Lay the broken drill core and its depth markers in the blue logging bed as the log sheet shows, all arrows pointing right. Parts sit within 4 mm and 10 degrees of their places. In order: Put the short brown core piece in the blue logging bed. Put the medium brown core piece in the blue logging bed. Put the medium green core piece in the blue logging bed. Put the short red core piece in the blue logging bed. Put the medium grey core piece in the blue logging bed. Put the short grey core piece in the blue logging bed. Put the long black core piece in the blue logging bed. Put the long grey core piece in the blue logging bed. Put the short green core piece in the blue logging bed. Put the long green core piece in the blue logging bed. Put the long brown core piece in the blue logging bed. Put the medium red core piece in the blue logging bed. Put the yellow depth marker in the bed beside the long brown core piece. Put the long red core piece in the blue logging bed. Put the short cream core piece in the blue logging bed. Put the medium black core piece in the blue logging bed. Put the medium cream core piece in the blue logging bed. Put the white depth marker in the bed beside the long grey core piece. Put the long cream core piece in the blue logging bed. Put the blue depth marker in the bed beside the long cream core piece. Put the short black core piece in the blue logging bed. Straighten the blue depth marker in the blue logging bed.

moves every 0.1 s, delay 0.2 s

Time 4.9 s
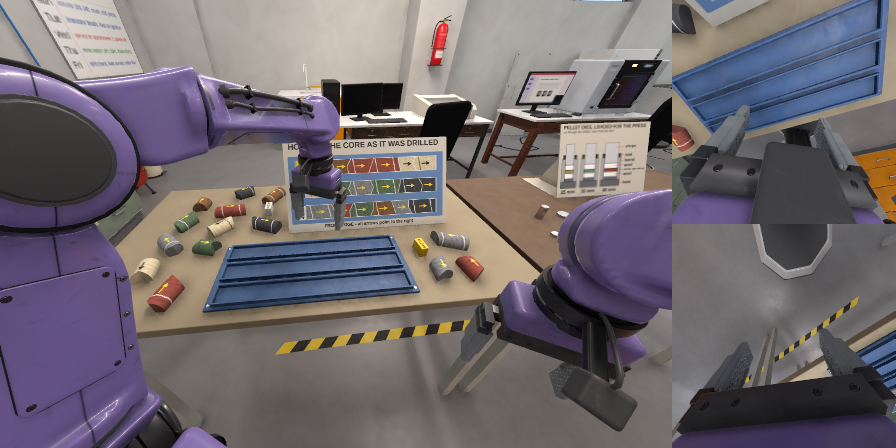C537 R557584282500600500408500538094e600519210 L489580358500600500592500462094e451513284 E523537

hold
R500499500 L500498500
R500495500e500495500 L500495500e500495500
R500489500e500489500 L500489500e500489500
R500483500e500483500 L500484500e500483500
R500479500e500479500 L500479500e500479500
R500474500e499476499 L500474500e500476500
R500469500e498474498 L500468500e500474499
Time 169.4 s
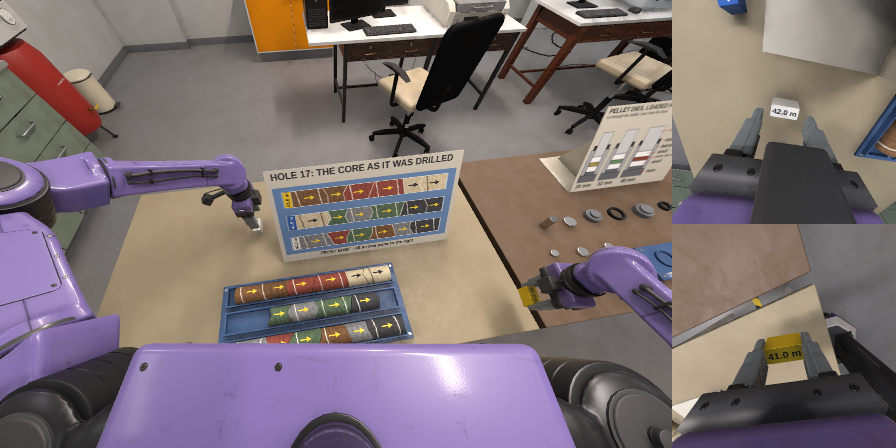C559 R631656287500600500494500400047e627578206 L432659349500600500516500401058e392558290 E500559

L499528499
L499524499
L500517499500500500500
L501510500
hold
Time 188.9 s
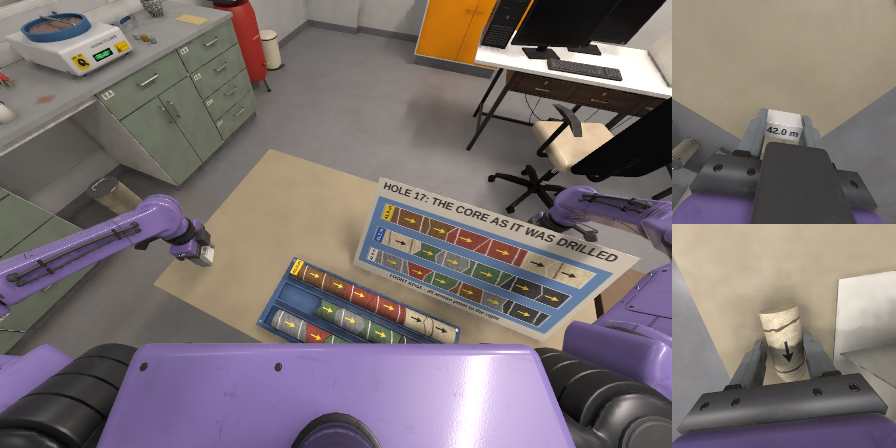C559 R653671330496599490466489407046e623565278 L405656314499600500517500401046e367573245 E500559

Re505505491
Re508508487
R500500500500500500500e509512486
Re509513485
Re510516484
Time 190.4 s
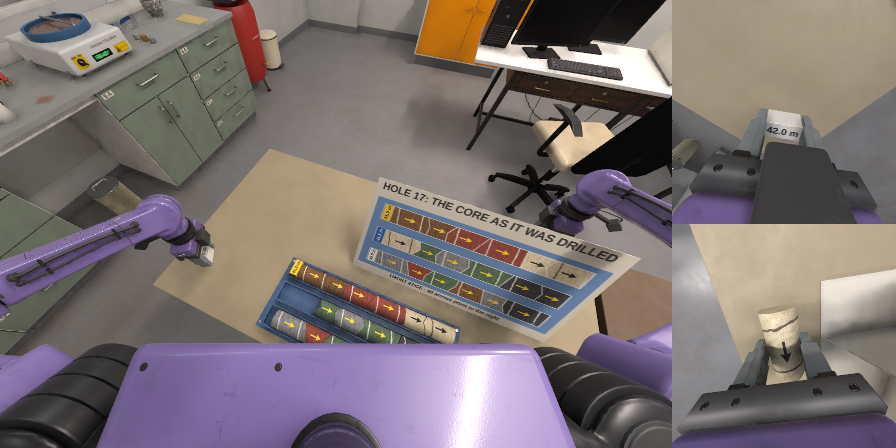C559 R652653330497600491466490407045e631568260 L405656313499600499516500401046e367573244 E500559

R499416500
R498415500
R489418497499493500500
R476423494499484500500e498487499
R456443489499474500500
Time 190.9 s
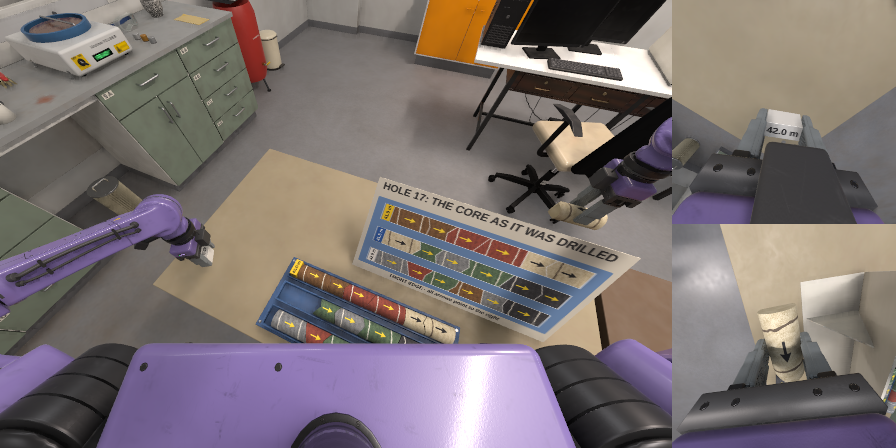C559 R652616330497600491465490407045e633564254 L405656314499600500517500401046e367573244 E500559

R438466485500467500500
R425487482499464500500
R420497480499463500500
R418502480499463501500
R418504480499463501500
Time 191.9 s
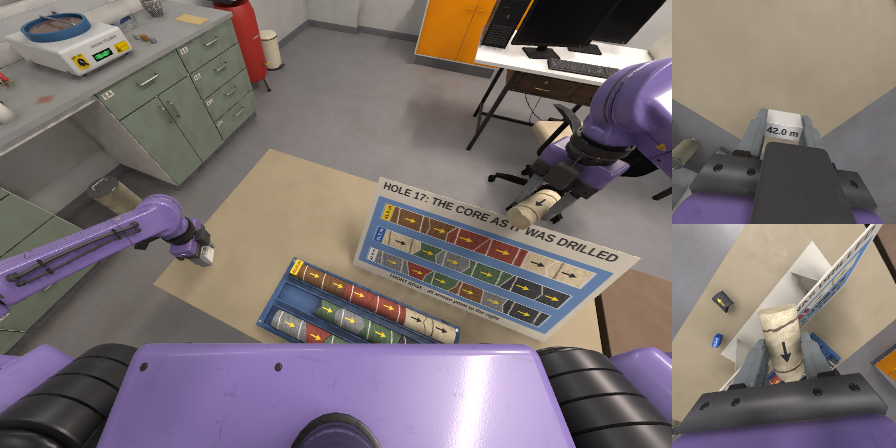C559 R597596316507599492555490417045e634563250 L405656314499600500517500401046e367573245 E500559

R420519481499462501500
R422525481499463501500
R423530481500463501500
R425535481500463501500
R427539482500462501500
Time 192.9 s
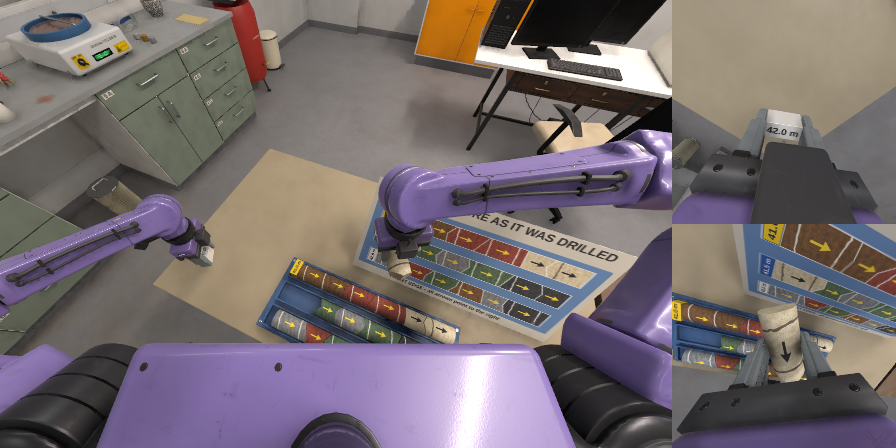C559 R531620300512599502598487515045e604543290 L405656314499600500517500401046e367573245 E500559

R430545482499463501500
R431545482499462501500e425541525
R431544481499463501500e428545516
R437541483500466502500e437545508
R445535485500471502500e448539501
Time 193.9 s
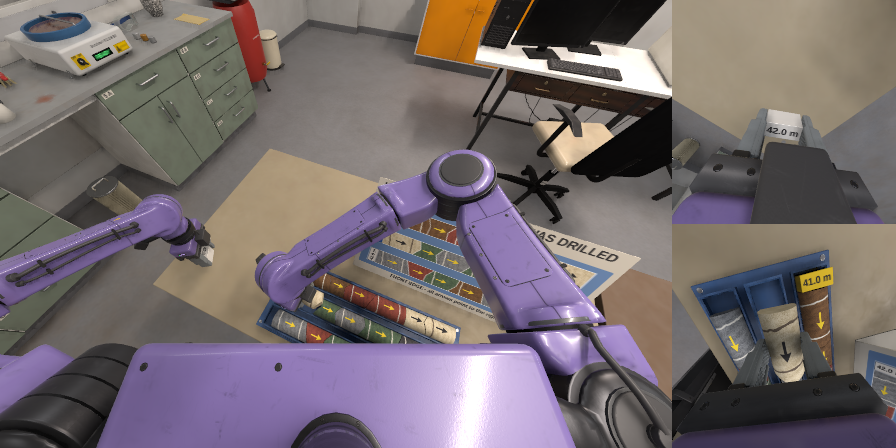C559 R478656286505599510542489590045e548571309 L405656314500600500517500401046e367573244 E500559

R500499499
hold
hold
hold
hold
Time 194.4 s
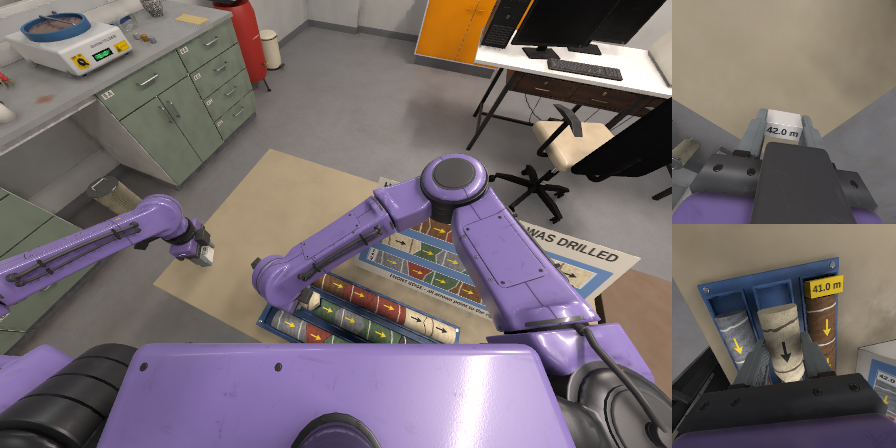C559 R476657286504599510538489592045e547572309 L405656314499600500517500401046e367573244 E500559

hold
R500507500498500500500
R500516501497500501500
R502523500497501501500
R503523500e502519499
R504520498e501515499
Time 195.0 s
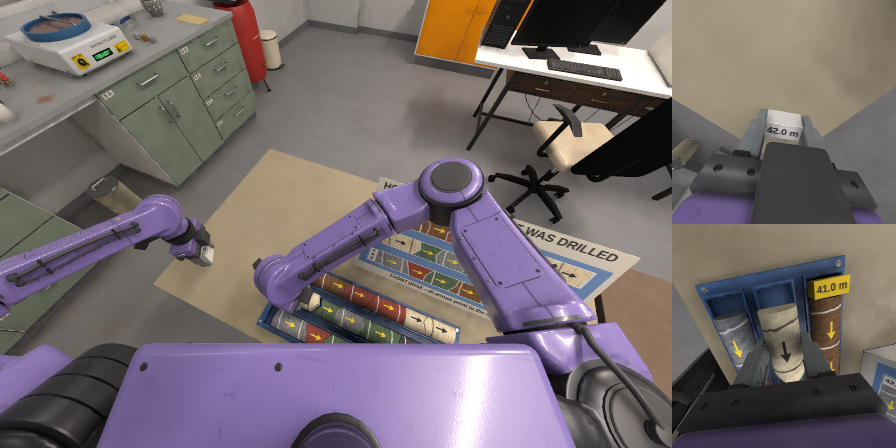C559 R476660286504600508538491592045e547574309 L405656314500600500517500401046e367573245 E500559

R502517499e501513499
R501511499
R500506499
hold
hold
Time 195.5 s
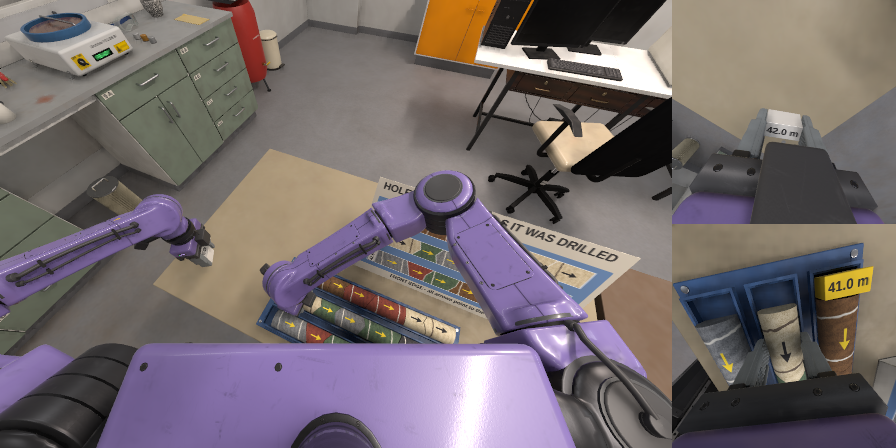C559 R477669286503600507539492592045e548581309 L405656314499600500517500401046e367573245 E500559

hold
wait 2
R501500500500500499515
R501500500500500499513
hold
R500500500
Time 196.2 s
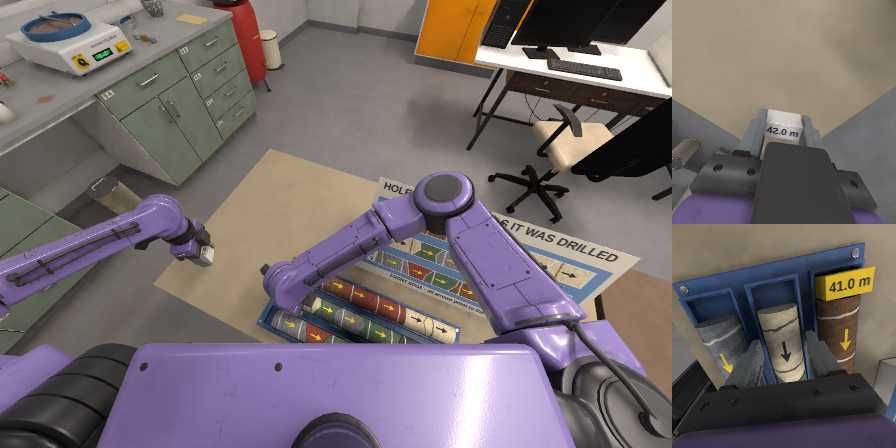C559 R477669286503600507539492592060e548581309 L405656314499600500517500401046e367573245 E500559

R500496500
R500489500
R500480500
R500473500
R502468502500501500500e509481503
R506466506500503500500
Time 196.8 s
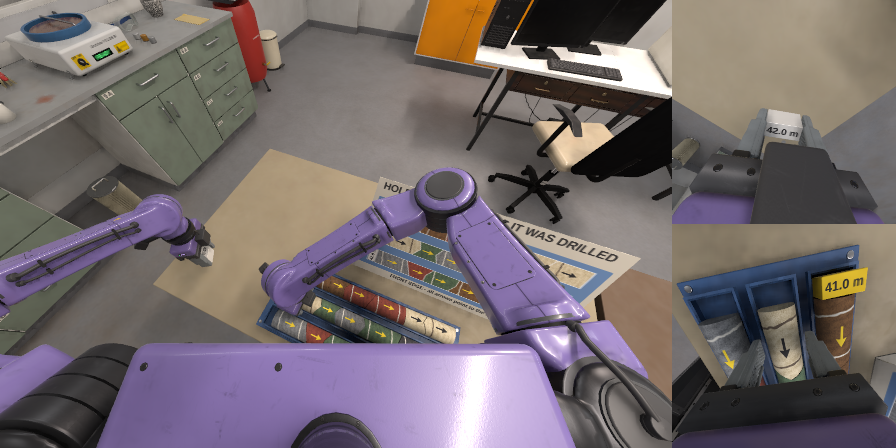C559 R477666286504600507539492592058e548579309 L405656314500600500517500401046e367573245 E500559

R515461515499508500500
R526455526498514499500
R534449535498519499500e547464500
R539445539498522499500e549463495
R540443540498522499500e550466491
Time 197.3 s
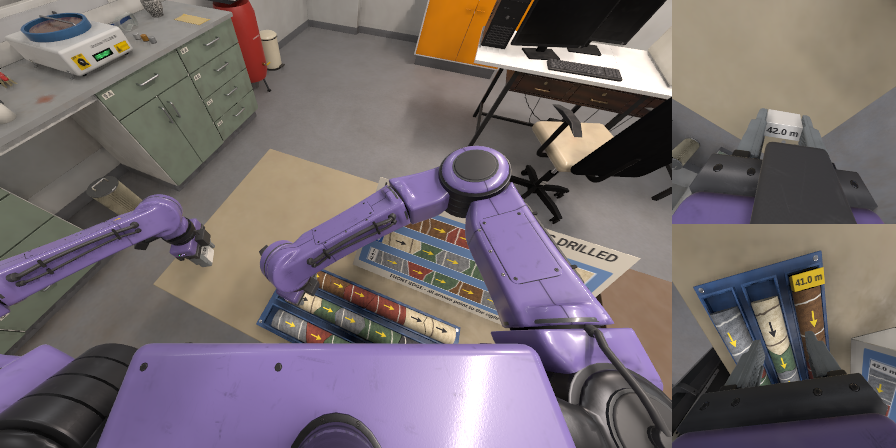C559 R482650290504600506546493588058e555568311 L405656314500600500517500401046e367573245 E500559

R540442541498523499500e547464486
R540442541497522499500e543468483
R540443541497523499500e539470481
R541444542497523499500e535473480
R543448544498523499500e530477480
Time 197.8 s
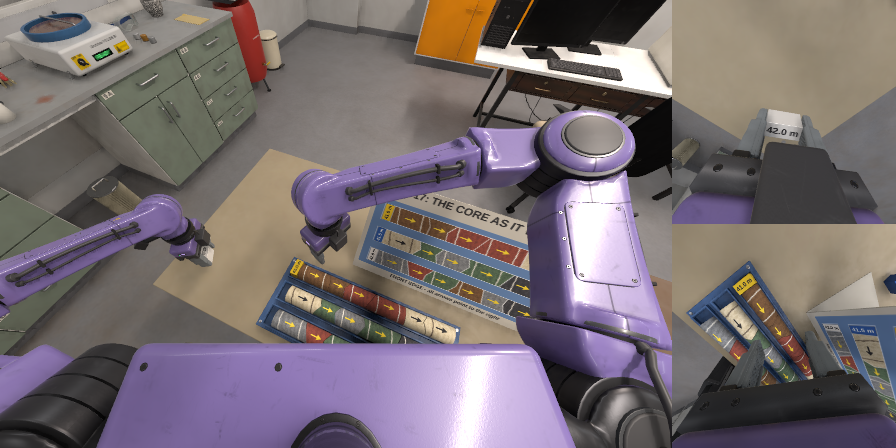C559 R498624308506600501573495568058e577552306 L405656314500600500517500401046e367573244 E500559

R546453547498523499500
R549460550498523500500
R551467554498523500500
R553475556498522500500
R555483557498522500500e509502496
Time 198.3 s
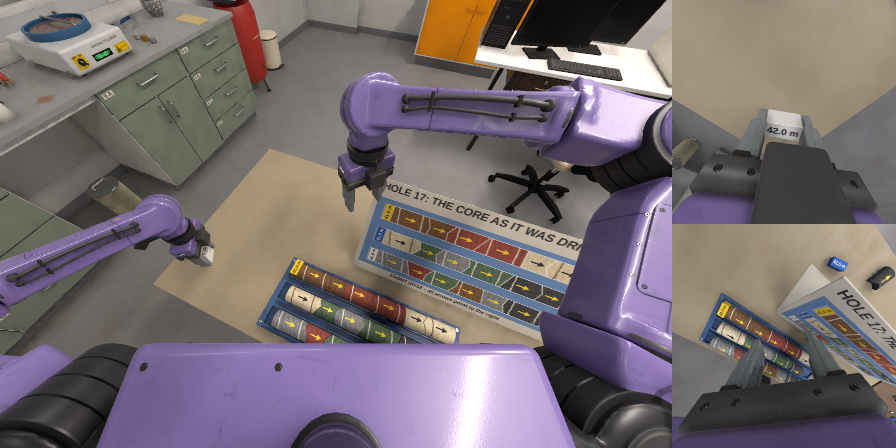C559 R517602328505600496592497539058e592542298 L405656314500600500517500401046e367573245 E500559

R556489558498523500500e505507501
R554502556498523501500
R549521552498523501500
R538544540499518500500
R524564525
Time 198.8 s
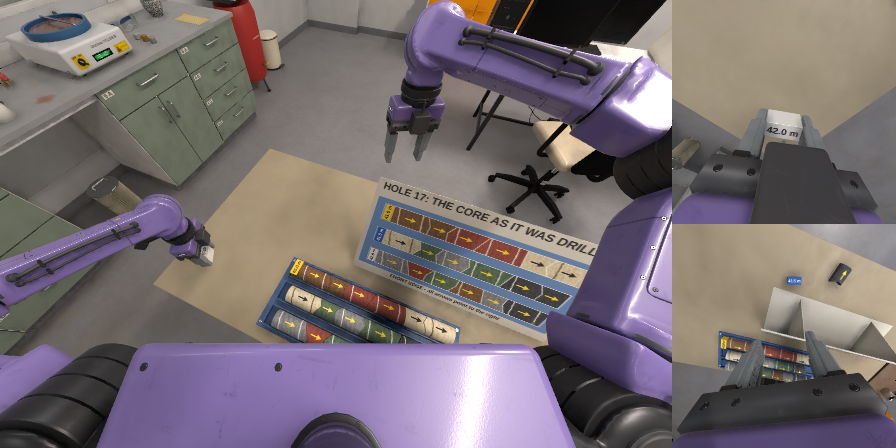C559 R540594353501600491600499505058e596543296 L405656314499600500517500401046e367573245 E500559

R511576511e506535508
R504581503e506537507
R502582500e504537506
R501583500501500500500e500539507
R501579500
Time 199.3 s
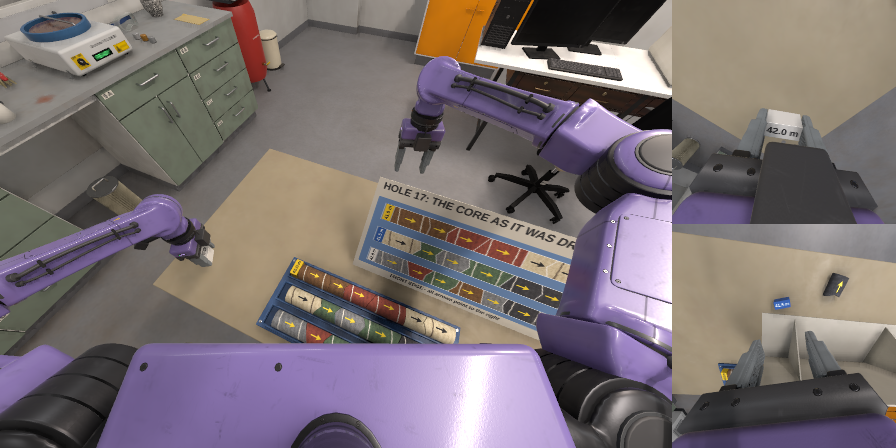C559 R550617364499599489599499489058e597556300 L405656314499600500517500401046e367573244 E500559

R500570500
R500555499
R500539499
R500523499
hold
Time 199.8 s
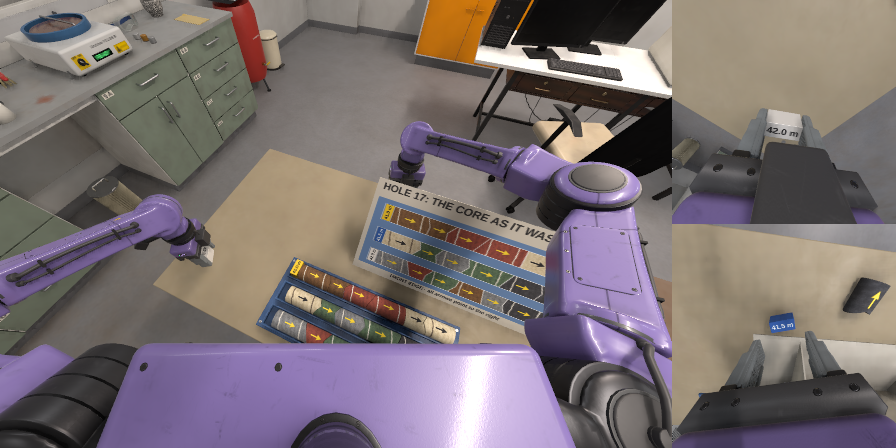C559 R551652364499599489599499489058e594571303 L405656314499600500517500401046e367573244 E500559

hold
hold
R500500500
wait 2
Re495488502
Re490481505
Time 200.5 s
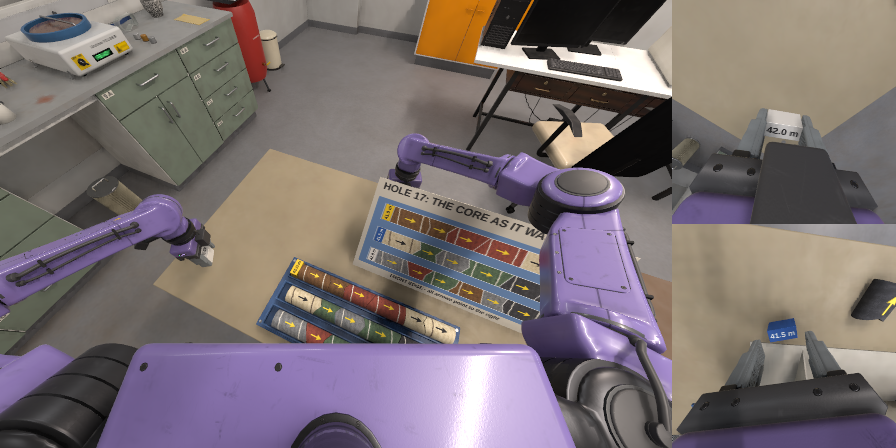C559 R551658364499599490599499489058e594574304 L405656314499600500517500401046e367573245 E500559

R500500500e486473505
Re483475506
Re483477505
Re484479503
hold
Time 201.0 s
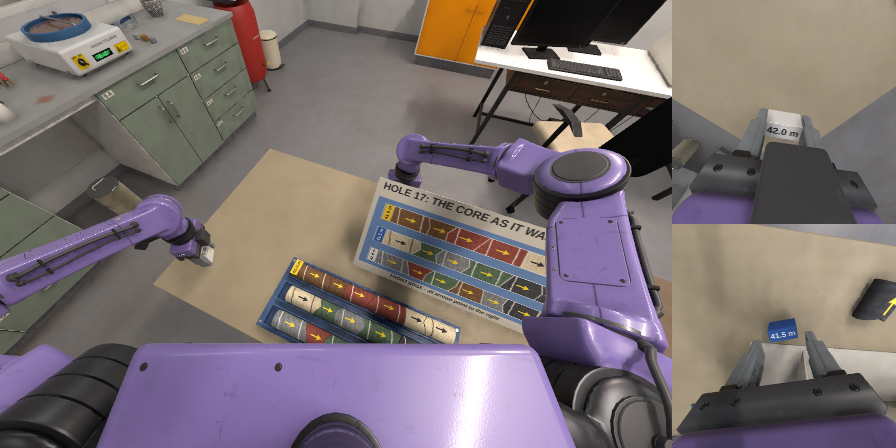C559 R551658364499599490599499489058e590566306 L405656314499600500517500401046e367573245 E500559

hold
hold
R500501500500500500514
R500510500
R499519501
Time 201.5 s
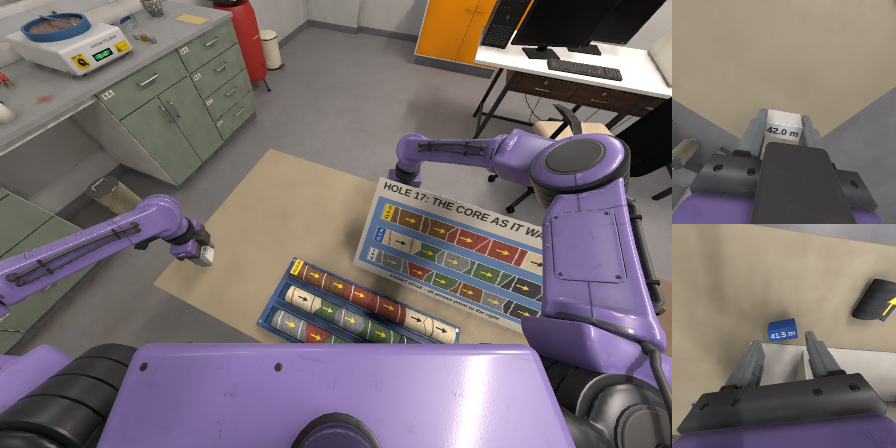C559 R551658364499600490599500489064e585560306 L405656314499600500517500401046e367573245 E500559

R499527501
R499527501
R499523500
R500517500
R500510499
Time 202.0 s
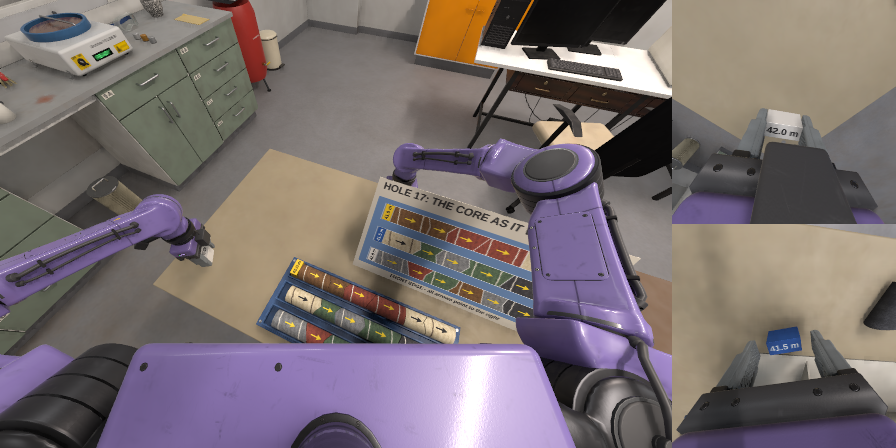C559 R550667365499599490599499489072e583566308 L405656314499600500517500401046e367573244 E500559

hold
R500502500
hold
R500500500
hold
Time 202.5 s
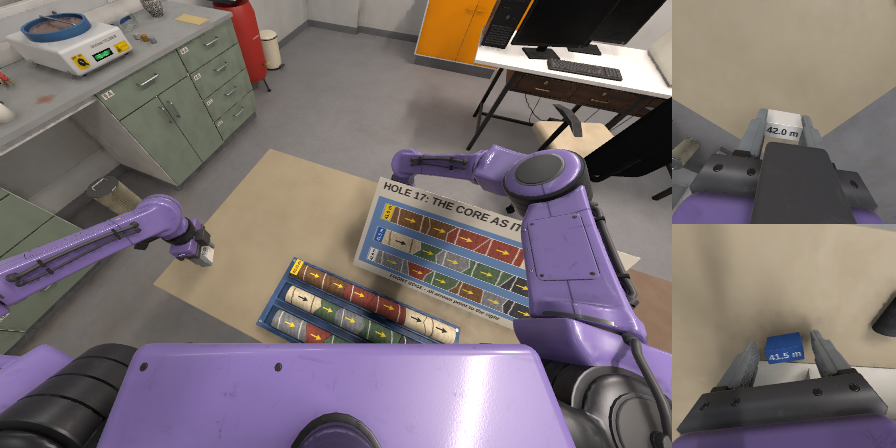C559 R550671365499600490599500489072e582569308 L405656314499600500517500401046e367573245 E500559

hold
hold
R501500500500501500462
hold
hold
R500500500
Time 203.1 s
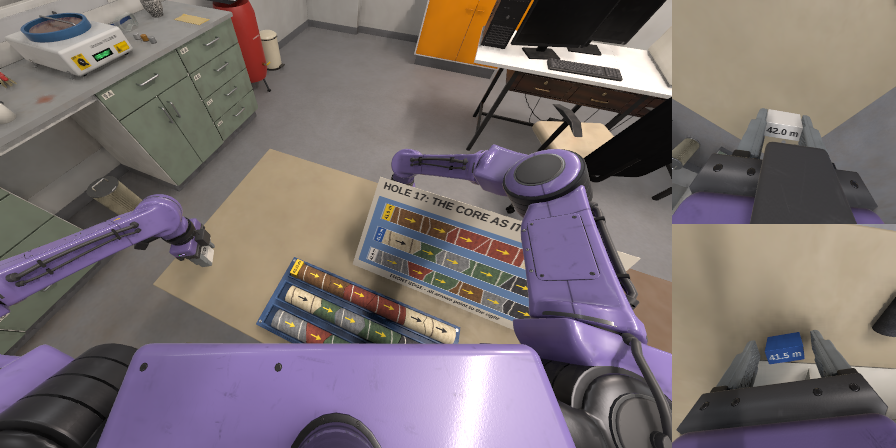C559 R550671365499600490599500489067e582569308 L405656314499600500517500401046e367573245 E500559

R500498500
R500491500
R500479500
R500458500
R500438500
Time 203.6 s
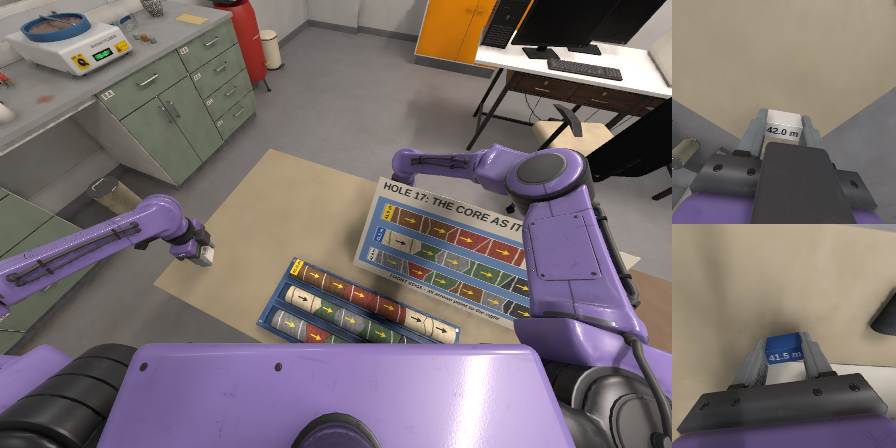C559 R550669365499600490599500489047e582568308 L405656314499600500517500401046e367573245 E500559

R499424500
R500418499
R500417499
R500417500
R500417500
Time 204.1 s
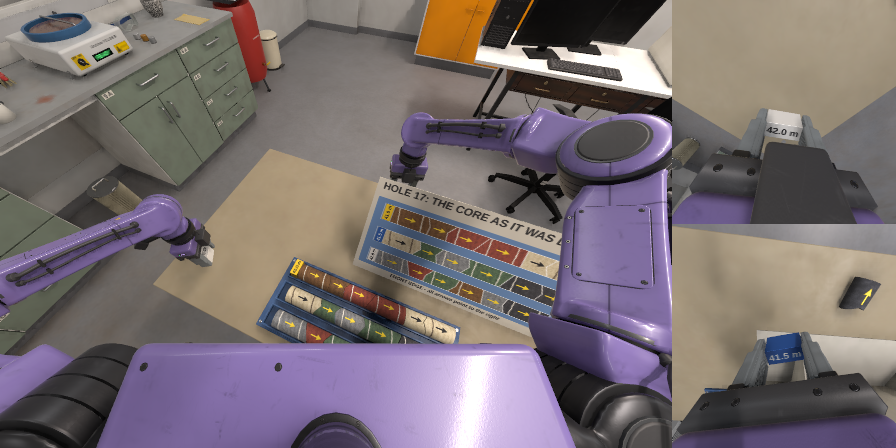C559 R550641365499600491599500488047e587552304 L405656314499600500517500401046e367573245 E500559

R498417499499498500500
R490420493499494500500
R479428484499488500500e494474485
R462449471499483500500
R448473459499480500500
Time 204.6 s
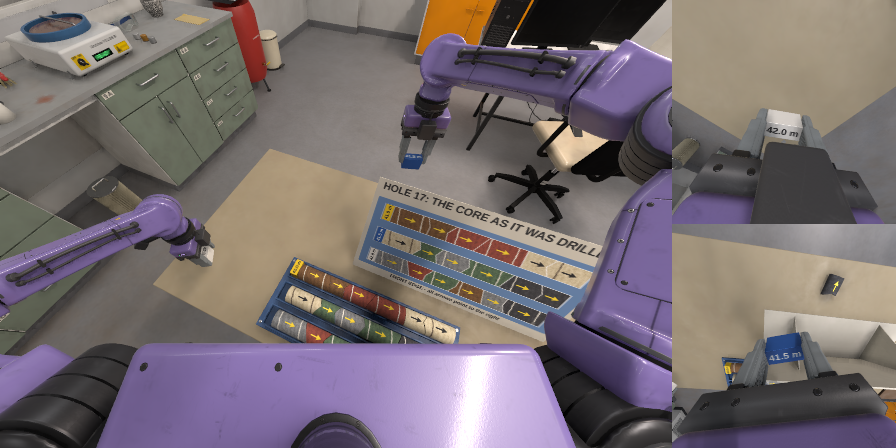C559 R549604363499600491600500492047e587536296 L405656314499600500517500401046e367573245 E500559

R438494452499479500500
R435505450499479500500
R436513450499478500500
R437519450499478500500
R439527452499478501500
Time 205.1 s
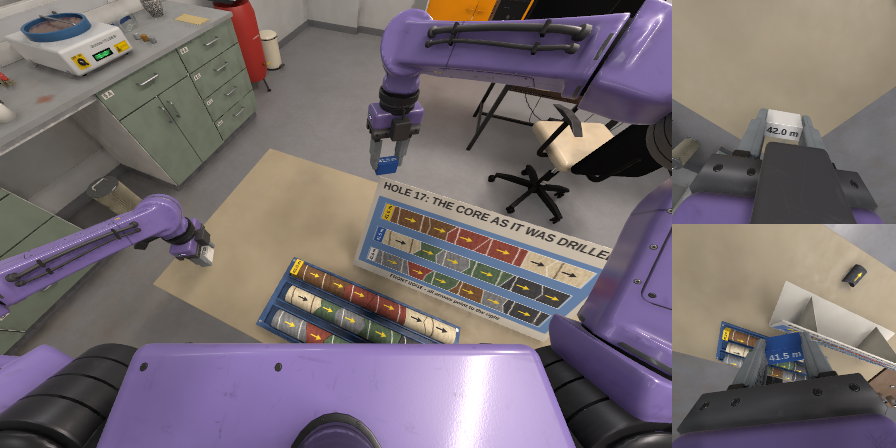C559 R525596345503600491597499522047e583527291 L405656314499600500517500401046e367573245 E500559

R440534453500479501500
R443542456500479501500
R446548458500478501500e463517518
R449553460499478501500e461524520
R451556461499478501500
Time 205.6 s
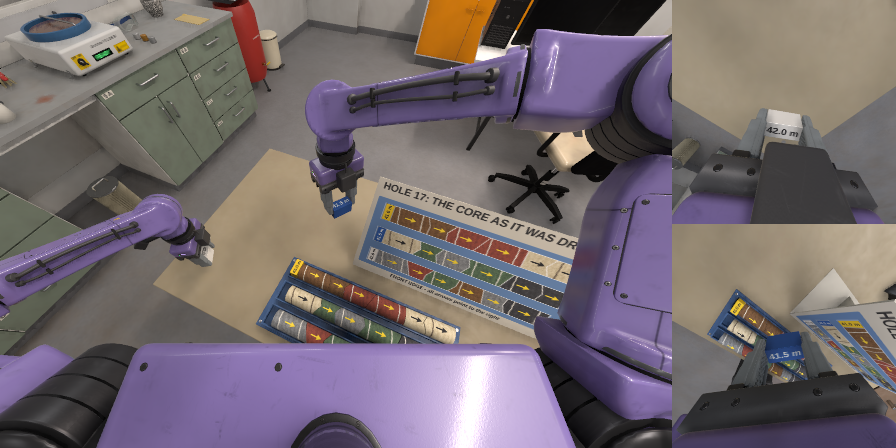C559 R500609324506599492585499553047e570526294 L405656314499600500517500401046e367573245 E500559

R452557462500479501500
R452557462500478502500
R451557462500478502500
R452556462500479502500
R457552466500481501500e454544501
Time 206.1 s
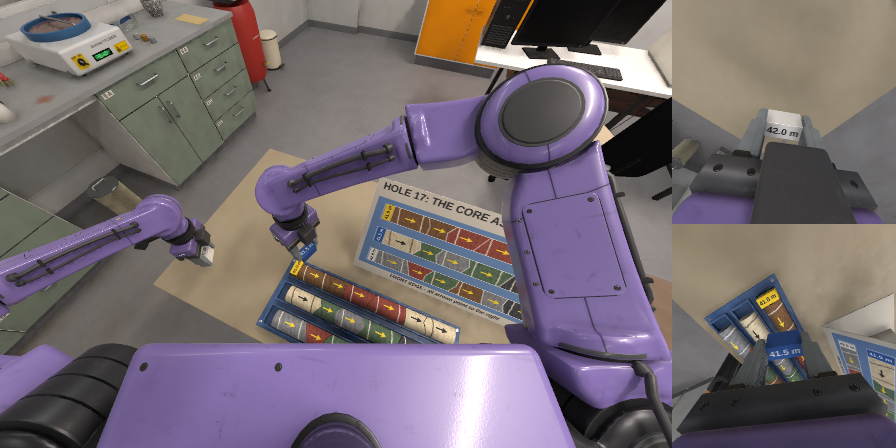C559 R479634307509599493563500578047e549538301 L405656314499600500517500401046e367573245 E500559

R463544471500484501500e468550503
R473532479500488501500e483547505
R482520486501492502500e491537504
R491510493
R496504496500498501500
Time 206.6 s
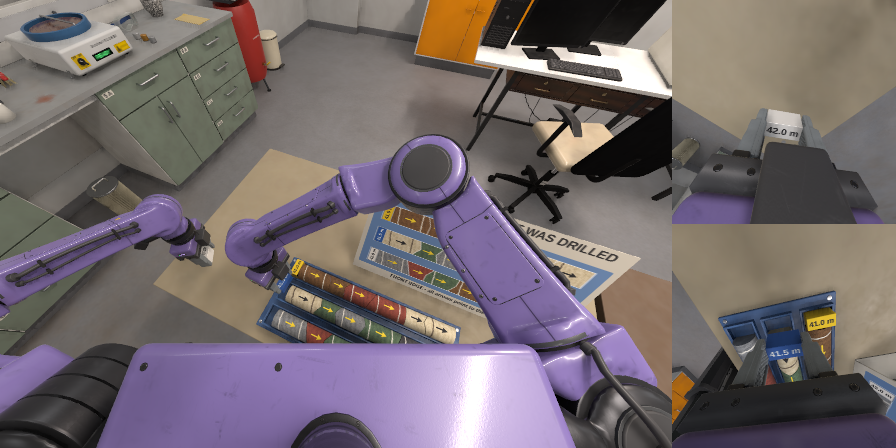C559 R463654294510599495541500591047e531558302 L405656314500600500517500401046e367573245 E500559

hold
hold
hold
hold
hold
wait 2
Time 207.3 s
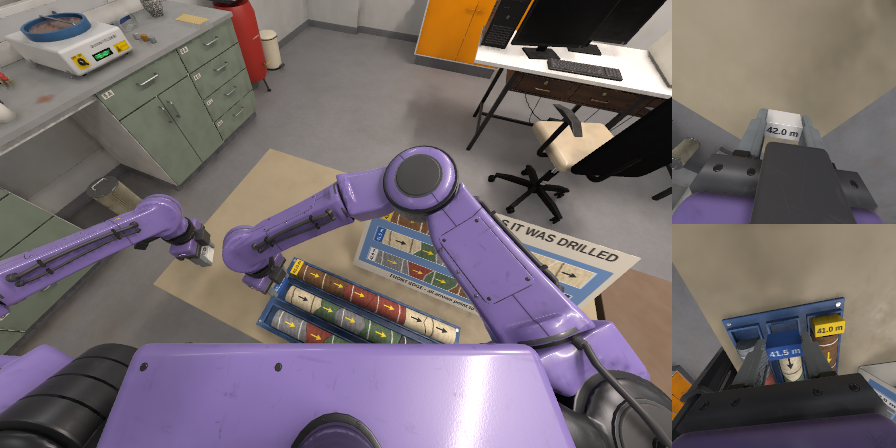C559 R461656293509600496539500592047e530563303 L405656314500600500517500401046e367573245 E500559

R499506499499500496500e494512499
R499513498498500493500e489524497
R500520497497500493500e491531498
R502523498499500497500e498531500
R502522499e502525501
R502519499e504522501
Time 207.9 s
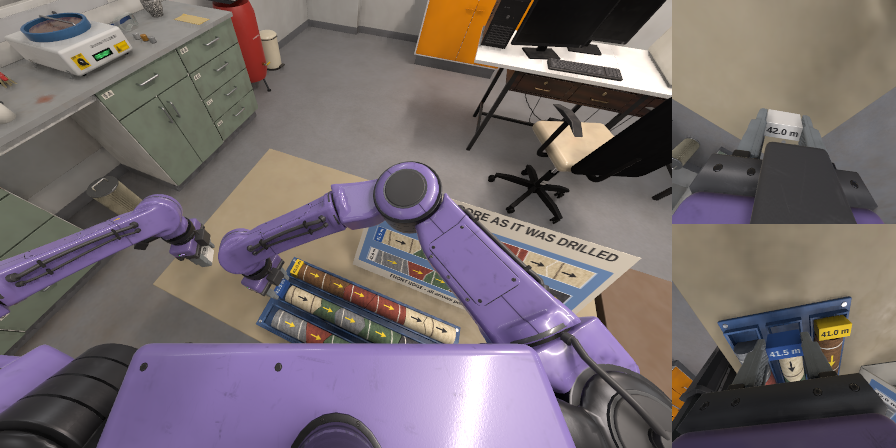C559 R460659292515599494539500592047e528569302 L405656314499600500517500401046e367573245 E500559

R501512500e503517500
R500507499e503513500
Re502507500
hold
hold
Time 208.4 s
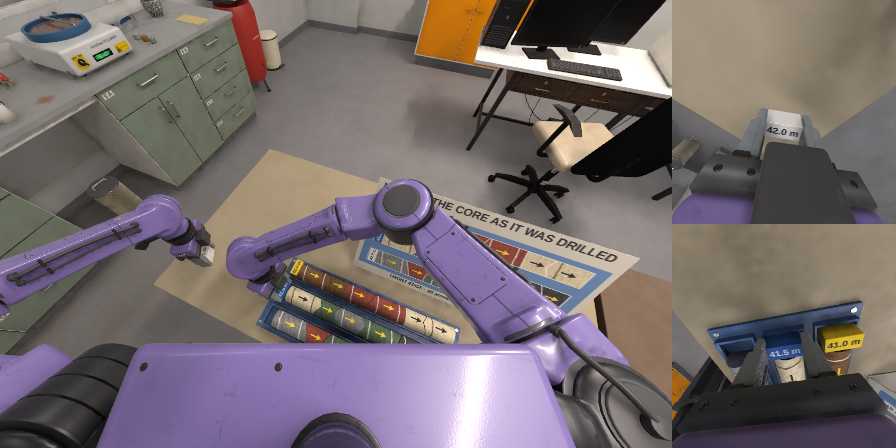C559 R461668292516599494539500592047e529579302 L405656314499600500517500401046e367573245 E500559

hold
hold
R500500499500500500514
R500500499500500500512
hold
hold
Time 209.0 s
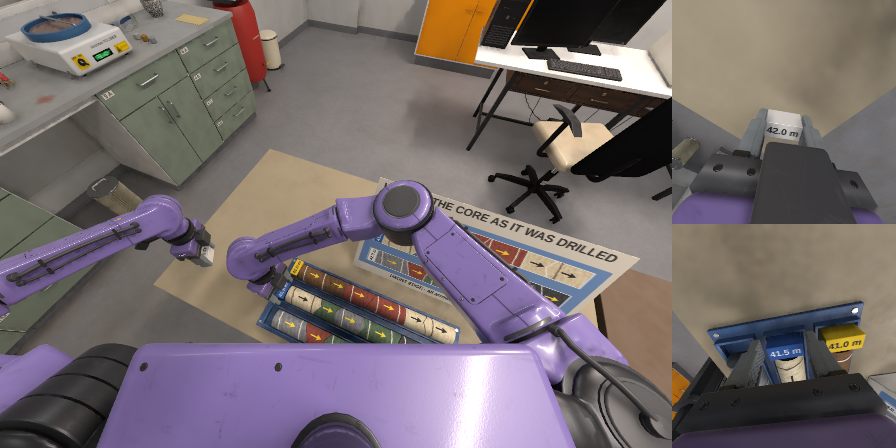C559 R461668292516599494539500592060e529580302 L405657314499600500517500401046e367573245 E500559

R501495500
R501488500
R500479500
R500473500
R504469502500502500500
